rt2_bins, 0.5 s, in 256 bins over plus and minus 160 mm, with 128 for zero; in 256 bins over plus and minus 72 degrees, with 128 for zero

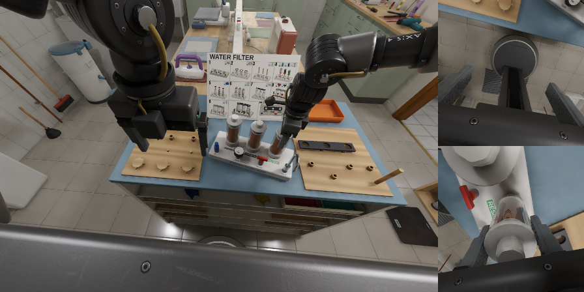R 510 -194 1017, 0 0 -100, 97 -26 0, 57. L 297 110 1220, 0 0 -100, 0 -100 0, 110. Camera 124 6 1467, 59 5 -80, 9 -100 0

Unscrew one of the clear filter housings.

0 128 128 133 128 128 128 147 128 128 128 128 128 128 0
